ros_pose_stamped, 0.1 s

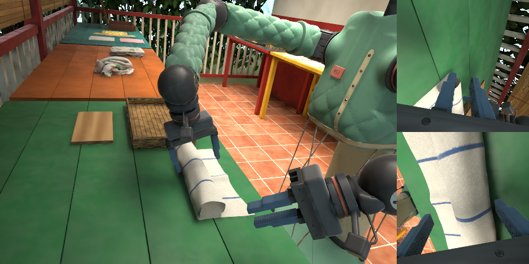R 769 204 859, -32 1 -95, 95 -3 -32, 95. L 743 454 904, 72 -43 -54, 47 -28 84, 22. Camera 986 750 1226, -32 -84 -44, -95 31 11
right_pose: {position: {x: 0.7693, y: 0.2045, z: 0.8592}, orientation: {x: -0.710, y: -0.685, z: 0.111, w: 0.115}}
right_gripper: {position: 0.0952}
left_pose: {position: {x: 0.7432, y: 0.4537, z: 0.9042}, orientation: {x: 0.763, y: 0.435, z: 0.235, w: 0.416}}
left_gripper: {position: 0.0220}

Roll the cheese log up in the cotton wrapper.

right_pose: {position: {x: 0.7724, y: 0.2041, z: 0.8585}, orientation: {x: -0.711, y: -0.680, z: 0.125, w: 0.130}}
right_gripper: {position: 0.0922}
left_pose: {position: {x: 0.7436, y: 0.4537, z: 0.9038}, orientation: {x: 0.763, y: 0.435, z: 0.235, w: 0.416}}
